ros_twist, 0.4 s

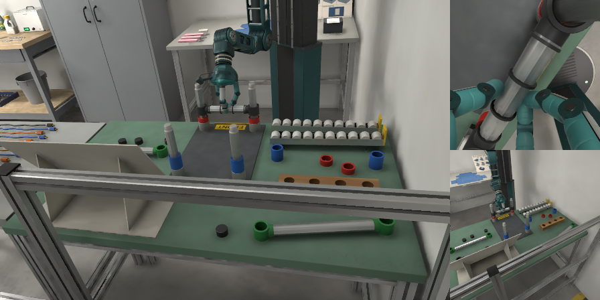R 346 148 101, 0 2 -100, -73 -69 -1, 15, tips 0 -35 152, 6 3 151, -6 3 152. Base. Camera 939 1164 664, -40 -74 -54, -83 54 -11

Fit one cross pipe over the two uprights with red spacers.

twist: {linear: {x: -0.002, y: 0.001, z: -0.027}, angular: {x: 0.00, y: 0.00, z: 0.00}}
gripper: {position: 0.015}
thumb: {thumb_x: 0.000, thumb_y: 0.000, thumb_z: 0.000}
index: {index_x: 0.000, index_y: 0.000, index_z: 0.000}
middle: {middle_x: 0.000, middle_y: 0.000, middle_z: 0.000}
cmd_vel: {linear: {x: 0.000, y: 0.000}, angular: {z: 0.000}}
